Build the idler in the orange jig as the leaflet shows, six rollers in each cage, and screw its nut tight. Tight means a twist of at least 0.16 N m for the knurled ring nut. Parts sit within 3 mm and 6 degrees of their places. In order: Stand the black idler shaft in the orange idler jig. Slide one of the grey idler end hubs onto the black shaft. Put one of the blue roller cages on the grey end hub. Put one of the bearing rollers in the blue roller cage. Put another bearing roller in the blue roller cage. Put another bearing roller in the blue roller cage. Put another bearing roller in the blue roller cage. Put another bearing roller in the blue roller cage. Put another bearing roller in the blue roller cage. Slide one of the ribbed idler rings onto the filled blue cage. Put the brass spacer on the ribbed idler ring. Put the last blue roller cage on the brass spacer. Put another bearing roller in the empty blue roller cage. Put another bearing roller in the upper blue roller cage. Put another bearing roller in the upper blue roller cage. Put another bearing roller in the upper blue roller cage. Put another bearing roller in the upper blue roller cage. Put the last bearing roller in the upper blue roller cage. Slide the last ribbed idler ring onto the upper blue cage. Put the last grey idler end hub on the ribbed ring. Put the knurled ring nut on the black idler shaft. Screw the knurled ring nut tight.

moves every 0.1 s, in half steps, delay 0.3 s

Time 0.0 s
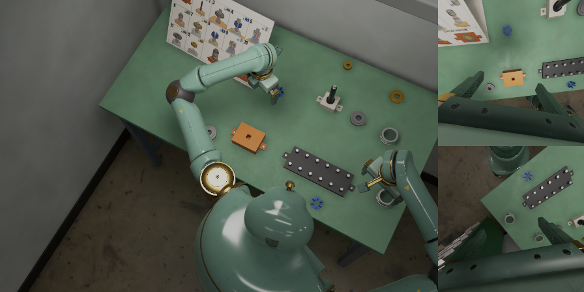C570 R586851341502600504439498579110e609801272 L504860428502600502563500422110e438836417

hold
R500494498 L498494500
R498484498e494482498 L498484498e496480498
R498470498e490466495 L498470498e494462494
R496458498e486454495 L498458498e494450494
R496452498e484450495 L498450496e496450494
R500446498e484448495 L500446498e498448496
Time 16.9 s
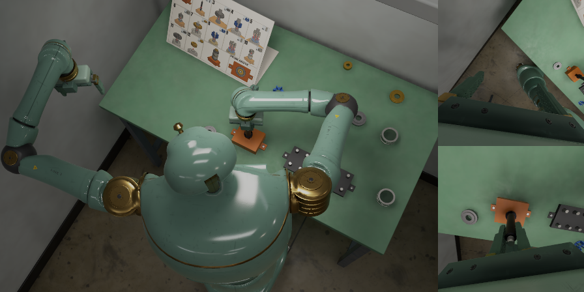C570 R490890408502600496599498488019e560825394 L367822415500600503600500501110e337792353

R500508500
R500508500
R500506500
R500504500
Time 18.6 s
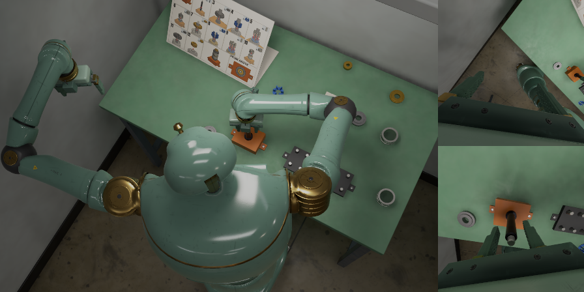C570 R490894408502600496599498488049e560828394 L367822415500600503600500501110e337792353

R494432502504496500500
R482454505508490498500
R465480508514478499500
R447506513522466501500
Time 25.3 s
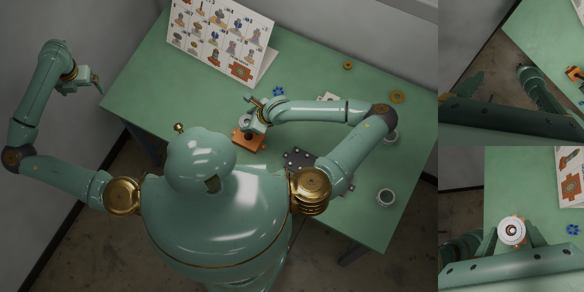C570 R487877409454586520539499592056e585816381 L367822415500600503600500501110e337792353

R500520500
R502518500
R500526498
R500536500
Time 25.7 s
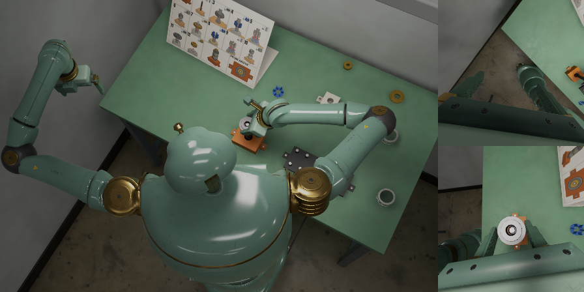C570 R487883408454587520539499592056e584819381 L367822415500600503600500501110e337792353

R500546500
R502556500500500500500
R500558500
R500552498
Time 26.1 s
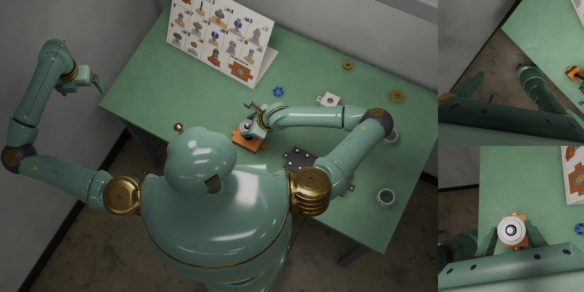C570 R487890409454586520539499592056e583822380 L367822415500600503600500501110e337792353

R500540498
R500528498
R500520498
R500514498
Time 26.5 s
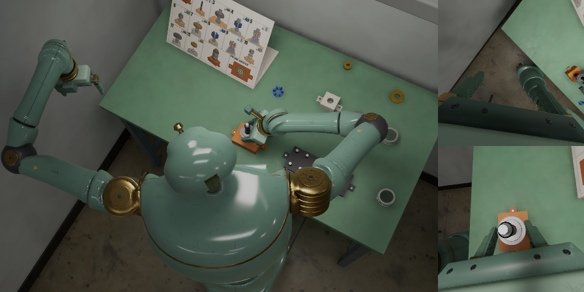C570 R487902409454587520539499592056e581829379 L367822415500600503600500501110e337792353

hold
R500500498
hold
hold
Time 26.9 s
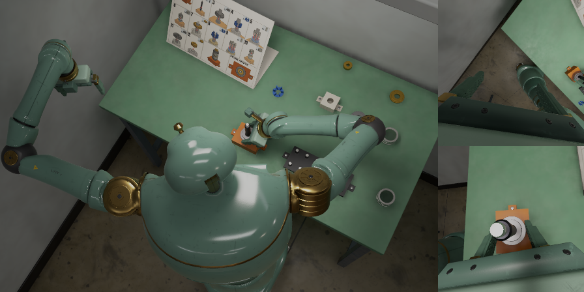C570 R487907409454587520539499592056e580832379 L367822415500600503600500501110e337792353

R500500498500500500525
hold
R500498500
hold
R502492500
R502482500
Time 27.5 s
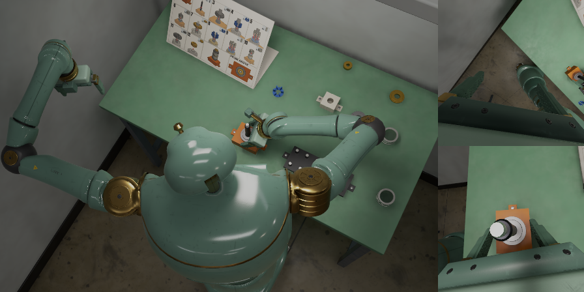C570 R487907408454587520539499592082e579832379 L367822415500600503600500501110e337792353

R502460500
R500430496
R500408496
R502396496
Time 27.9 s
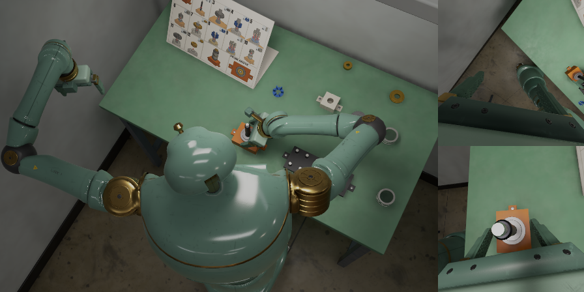C570 R487905409454587520539499592081e580831379 L367822415500600503600500501110e337792353

R504400500498502498500
R510414507498506498500
R515440519496518494500
R524470531493534488500
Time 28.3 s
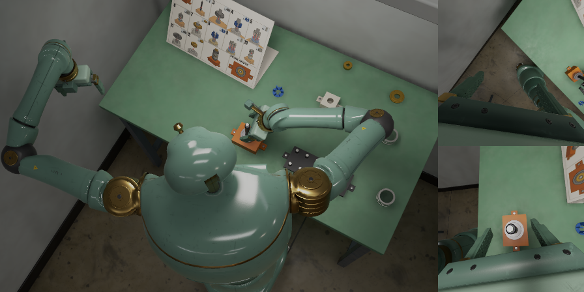C570 R488886408454586521539498592081e584821380 L367822415500600503600500501110e337792353

R533492546489544485500
R543506560487552483500
R550516567487556483484
R556524571485556485500
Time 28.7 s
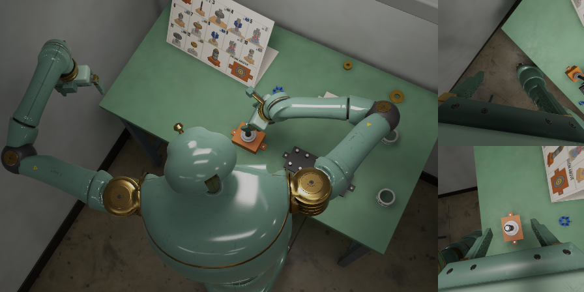C570 R491873412462589524552499586081e585812382 L367822415500600503600500501110e337792353

R558532573483556487500
R558536573483556489500
R554542571480556491500
R548550567478556493500
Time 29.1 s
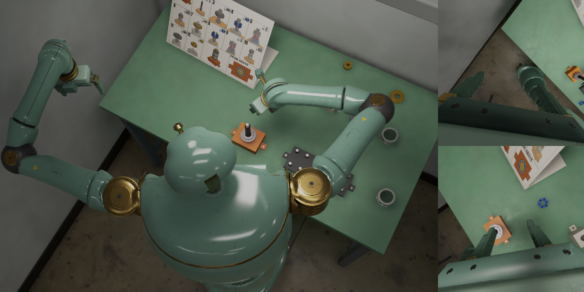C570 R502877427483595525581499558065e581809386 L367822415500600503600500501110e337792353

R538558566480558495500
R529566562480556497500
R517568553480552499500
R510564539484548501500
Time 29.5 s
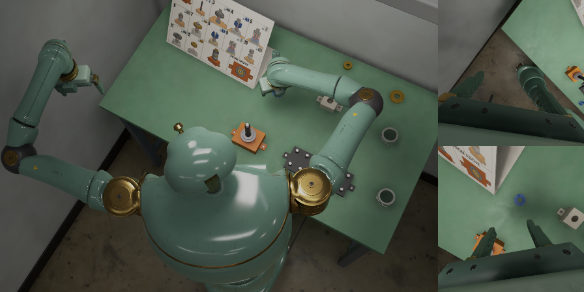C570 R515886442498599513598499519065e573810392 L367822415500600503600500501110e337792353

R505562524490534501500
R501560512496514500500
R500550504
R500534502
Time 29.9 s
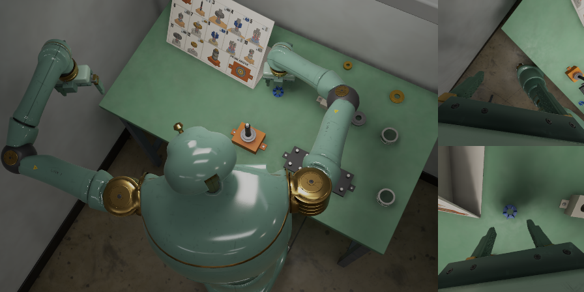C570 R519901454501600498598498479065e559819397 L366822415500600503600500501110e337792353

R500520502
hold
R500502500
hold
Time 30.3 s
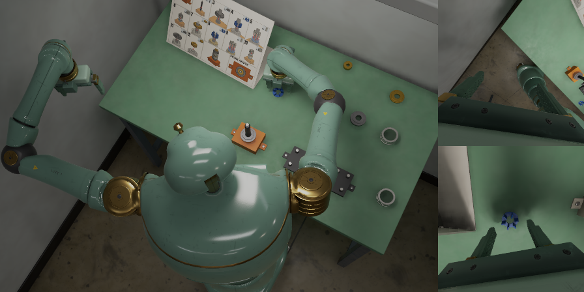C570 R519911455501600495596498472065e551826398 L367822415500600503600500501110e337792353

hold
hold
R500510498
R498520498
R498520500
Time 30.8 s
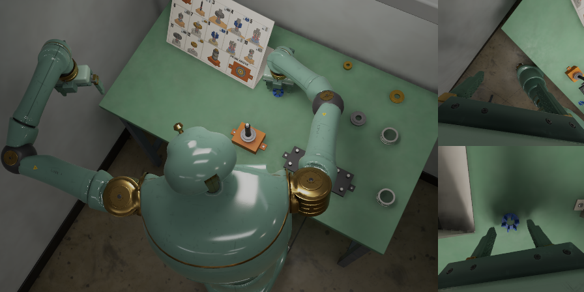C570 R519913456501600496596498473065e551826397 L367822415500600503600500501110e337792353

R498516498
R498510498
R498504500500500500460
R498502500500500500460
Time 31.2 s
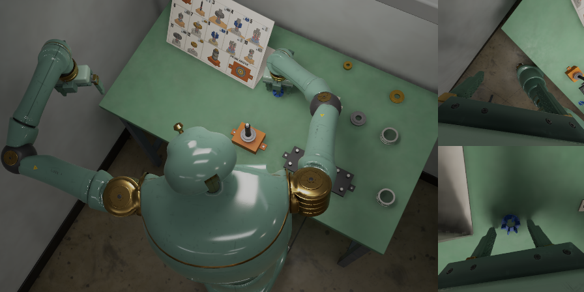C570 R519916456501600496596498473065e549829397 L367822415500600503600500501110e337792353

R500500500500500500460
R500500500500500500490
R500496498500500500490
R500486498500500500490
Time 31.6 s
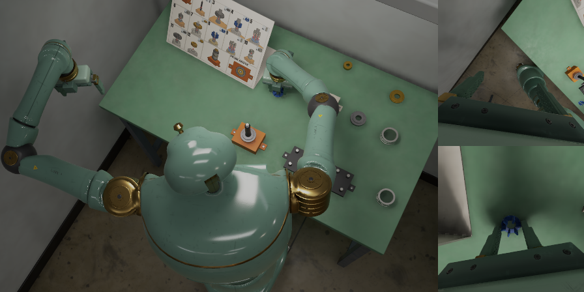C570 R519917455501600495596498473041e547830397 L367822415500600503600500501110e337792353

R500470498502502500500
R495446490500506500500e534460504
R489424477500510500500e544444504
R476412459498520502500e550438501
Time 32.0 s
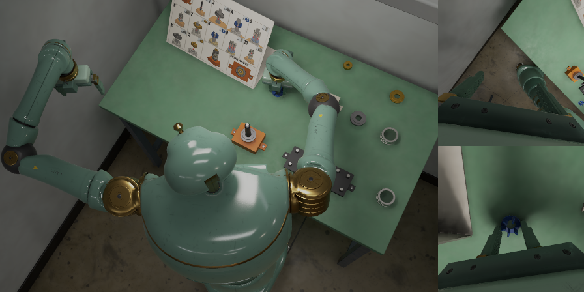C570 R519916455501600495596498473041e548829397 L367822415500600503600500501110e337792353

R465410440498528502500e544438500
R458410430498532500500
R452410421496536500500
R451420417496538500500
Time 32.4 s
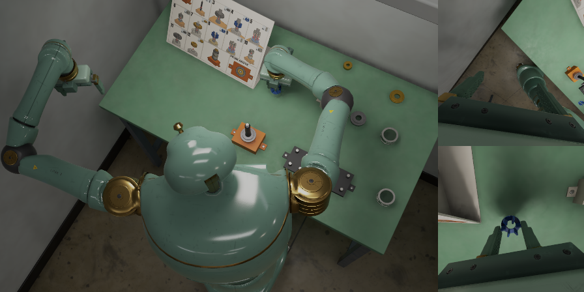C570 R516901451500600497593499464041e558818398 L367822415500600503600500501110e337792353

R449428415498540500500
R445438409498542500500
R447448409496542500500
R453464417496538500500e473450509
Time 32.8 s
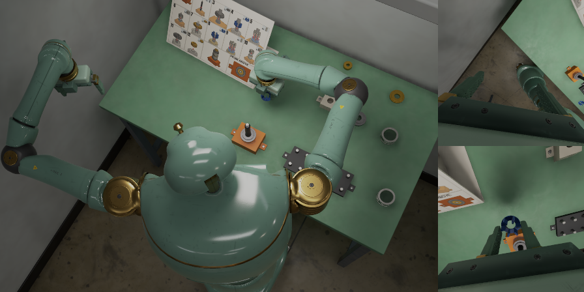C570 R506883434499600497581499441041e564804397 L366822415500600503600500501110e337792353

R460480430498532500500e473466509
R471506450498522500500e477492509
R482526471498514500500e479508509
R493530486
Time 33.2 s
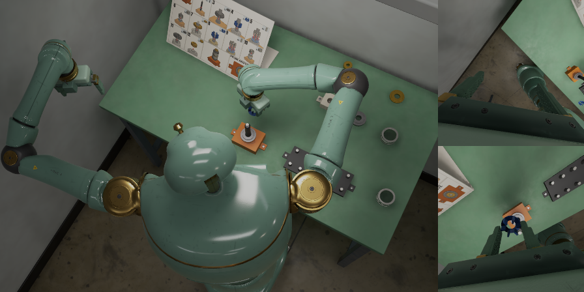C570 R495871415498600497559498419041e561793398 L366822415500600503600500501110e337792353

R498524494
R500514498
hold
R500500500
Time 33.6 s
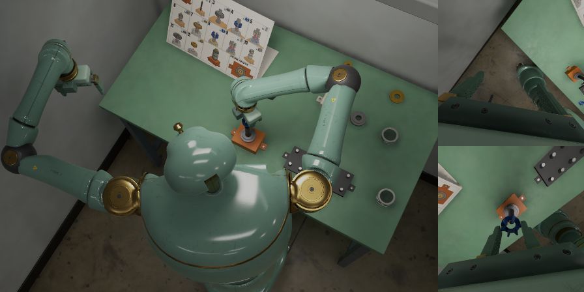C570 R491875408498600496549497413041e557793400 L366822415500600503600500501110e337792353

hold
hold
R496508498
R494520498
R494526498
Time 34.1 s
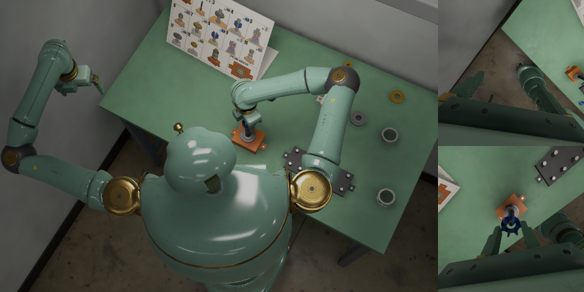C570 R490877408498600496549498413041e557794400 L367822415500600503600500501110e337792353

R498524498
R500522498
R500522500
R498532500
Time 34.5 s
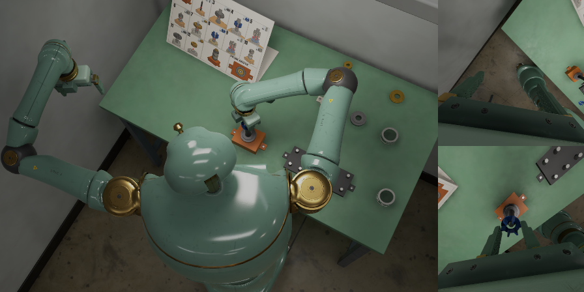C570 R489881407498600496549497413041e555797401 L366822415500600503600500501110e337792353

R498542500
R498552500
R500558500
R500548500
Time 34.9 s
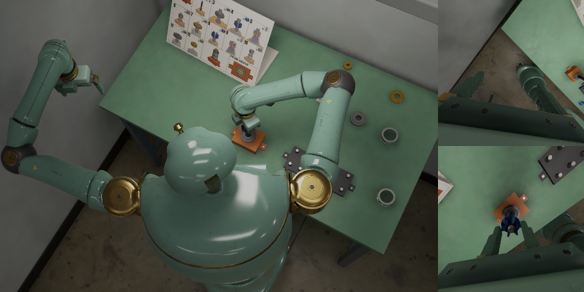C570 R489887407498600496549497413041e554801401 L367822415500600503600500501110e337792353

R500532500
R500522502
R500518500
R500510500502500502500
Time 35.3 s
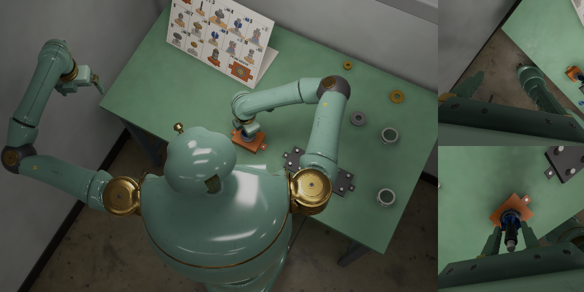C570 R489898407498600496549497413041e553810401 L367822415500600503600500501110e337792353

hold
hold
R498500502500500500525
hold
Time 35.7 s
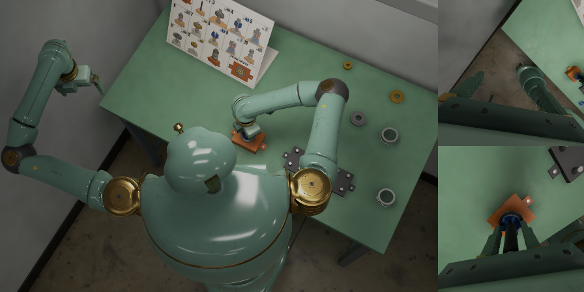C570 R489902407498600496549498413041e552812401 L367822415500600503600500501110e337792353

R500498500
R502498498
R502496498
R500486498
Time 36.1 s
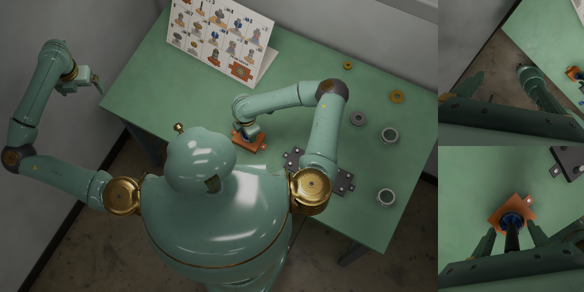C570 R489902408498600496549498413066e552813401 L366822415500600503600500501110e337792353

R500470500
R502440498
R502414496
R502402496
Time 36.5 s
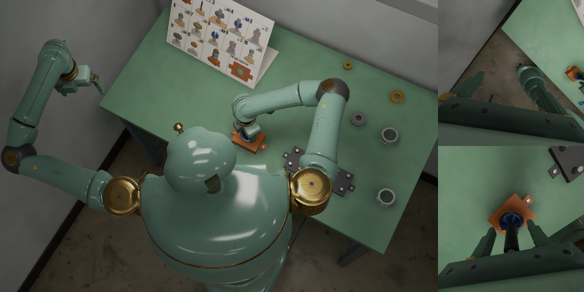C570 R489901407497600496549498413066e553812401 L367822415500600503600500501110e337792353

R506404492500498500500
R517428483498488500500
R534462470498476498500
R549496453500464498500
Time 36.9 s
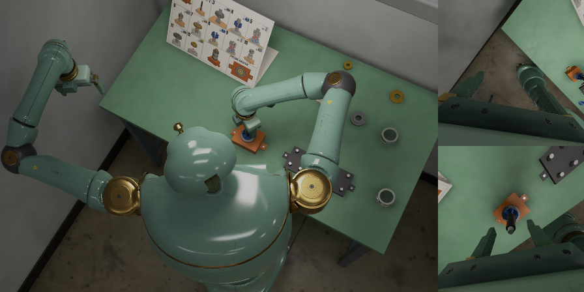C570 R490884407497600497549499413066e556800401 L367822415500600503600500501110e337792353

R559524443500454500460
R563558441498448500460
R563584447498448500461
R561590455500450500500
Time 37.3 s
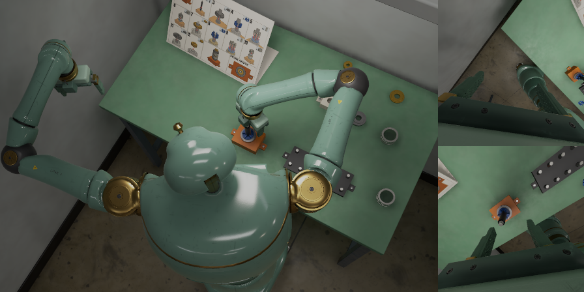C570 R496875401498600497563498422066e564794397 L366822415500600503600500501110e337792353

R554582461500454498500
R544570468500460498500
R533556480502468500500
R521552487500482500500
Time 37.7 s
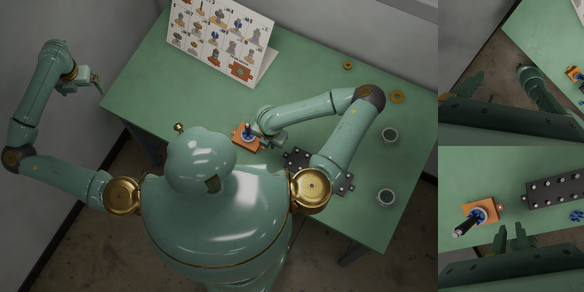C570 R510891390499600495588498452019e576807390 L367822415500600503600500501110e337792353

R510550495
R502540498
R500526500
R500512500
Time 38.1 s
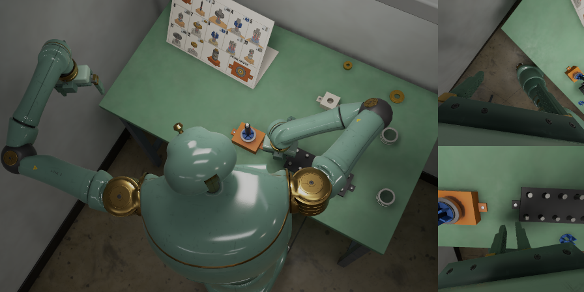C570 R517905385501600496597498475019e581815384 L367822415500600503600500501110e337792353

hold
R500500500
hold
hold
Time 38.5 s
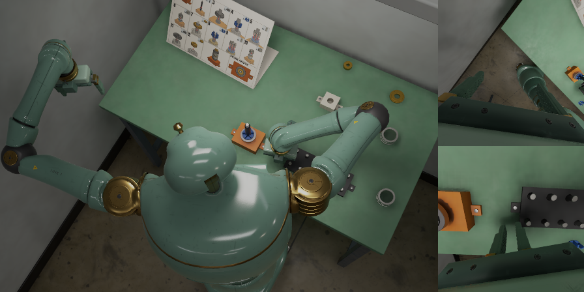C570 R518911385501600495597497475019e580819384 L367822415500600503600500501110e337792353

R510496495
R521492487
R531494482
R535498480
R529502482
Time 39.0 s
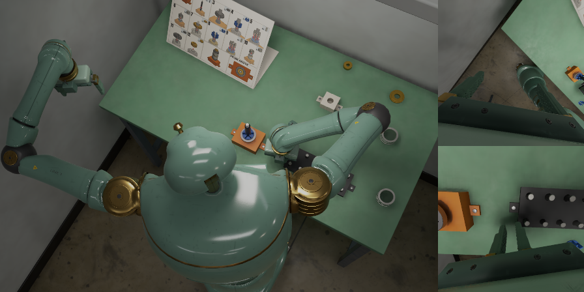C570 R519911384501600495597497474019e581819383 L366822415500600503600500501110e337792353

R519504487
R508504494
R502502498
hold
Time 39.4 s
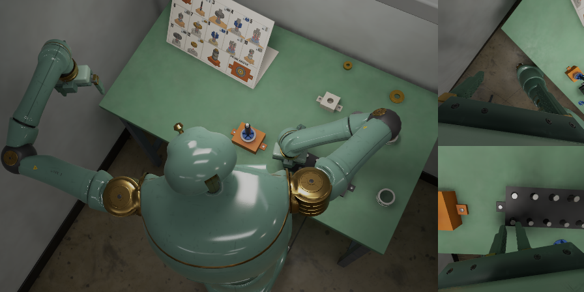C570 R526911380501600495597498474019e587818378 L367822415500600503600500501110e337792353

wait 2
R500506500
R500512500
R500512498
R502510498
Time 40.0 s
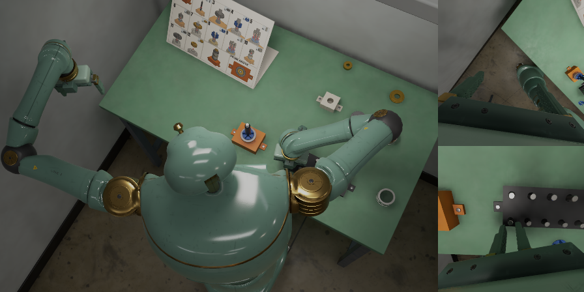C570 R526911380501600495597497474019e588818377 L367822415500600503600500501110e337792353

R500506500
R500504500502500500480
hold
hold
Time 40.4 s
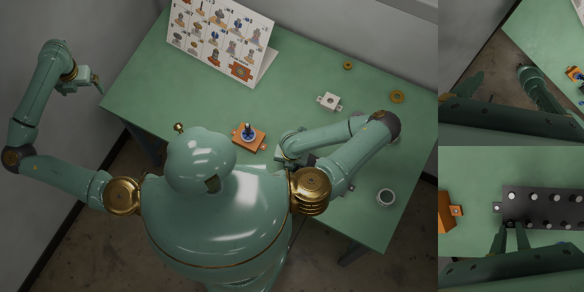C570 R526914380501600495597497474019e587820377 L367822415500600503600500501110e337792353

hold
R500496500
R500486500
R500474500
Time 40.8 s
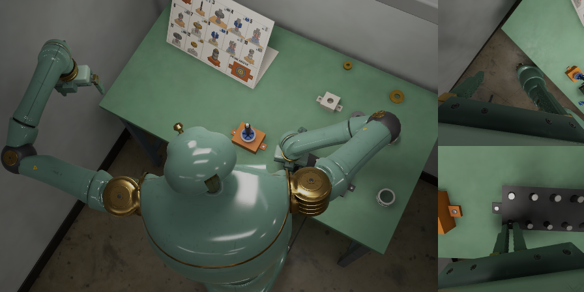C570 R526915380501600496597498474010e587820377 L367822415500600503600500501110e337792353

R494460502
R484452507
R461458516
R436470526
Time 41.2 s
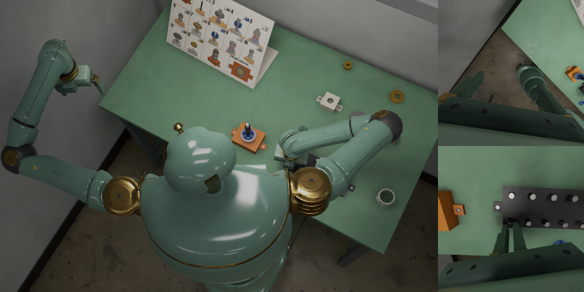C570 R526911380501600496597498474010e588818377 L367822415500600503600500501110e337792353

R414474535e422488572
R402474539
R404478537
R414482533
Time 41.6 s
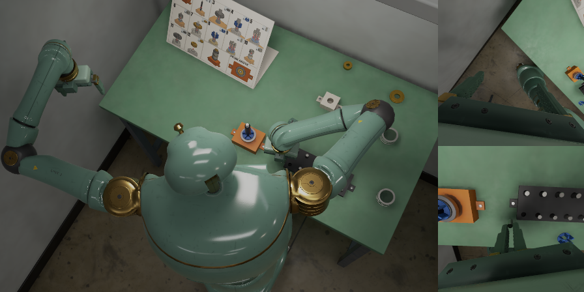C570 R516902385502600496597498474010e582815383 L367822415500600503600500501110e337792353

R432490534
R448498535500500502500
R466502532
R482502527
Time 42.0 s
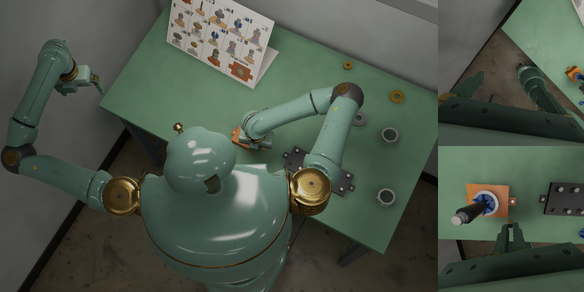C570 R496898393502600496597497474010e562812397 L366822415500600503600500501110e337792353

R495504524
R501504520
R501506514
R501506510
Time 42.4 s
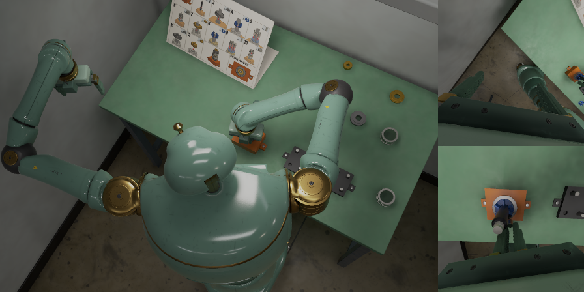C570 R489898399501600496597498474010e555813400 L366822415500600503600500501110e337792353

hold
hold
hold
hold
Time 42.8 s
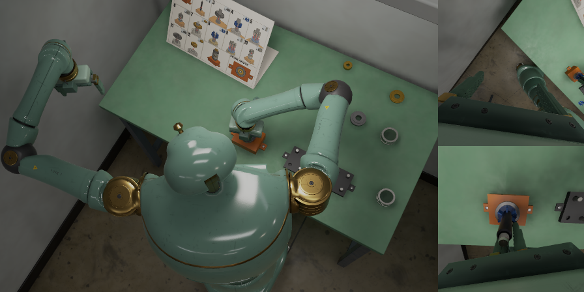C570 R489900402501600496597498474010e555814400 L367822415500600503600500501110e337792353

hold
R502500502
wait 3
R500500502500500500515
R500500502500500500505
hold
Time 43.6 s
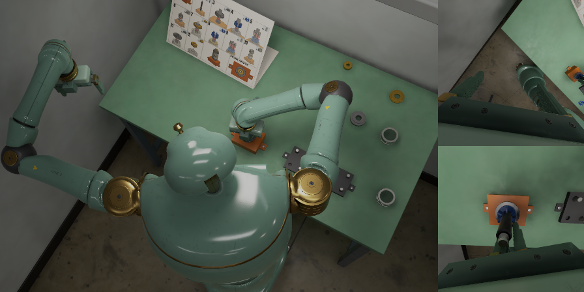C570 R490900402501600496597498474010e555814400 L367822415500600503600500501110e337792353

hold
R500494496
R500484494
R503480484
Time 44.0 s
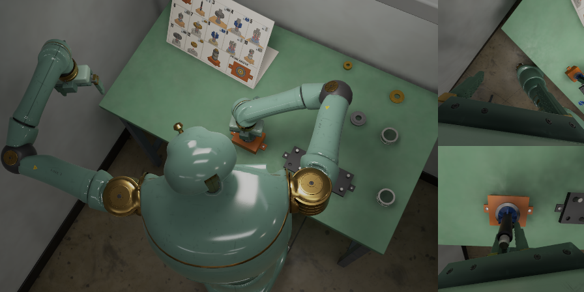C570 R490900403501600495597498474015e555814400 L367822415500600503600500501110e337792353

R504484464
R519492455500504500500
R547498457500514500500
R572508468500526500505
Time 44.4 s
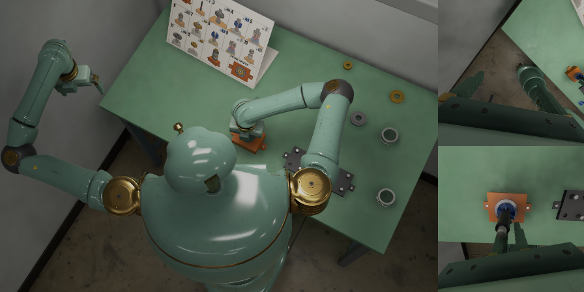C570 R490897400501600496597498474015e556812400 L366822415500600503600500501110e337792353

R591518483500536500500
R603524494500542500500
R608524502500542500500
R604524502498540498500
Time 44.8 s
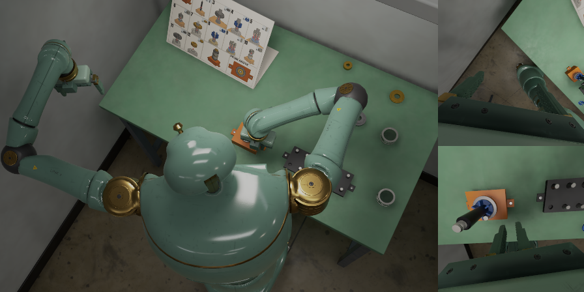C570 R501898392500600496592498461020e565811396 L366822415500600503600500501110e337792353

R590524501498534498500
R572526502500526500500
R548530501500518500500
R526530501500510498500
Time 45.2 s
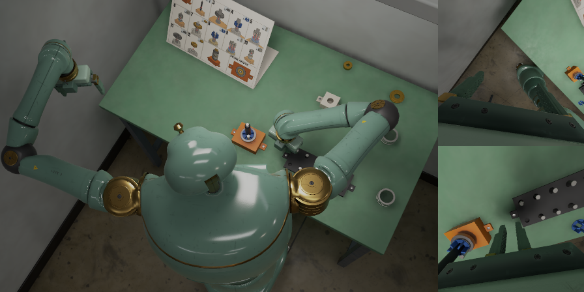C570 R524903392499600495575498434020e584812382 L367822415500600503600500501110e337792353

R510526501
R500518500
hold
hold
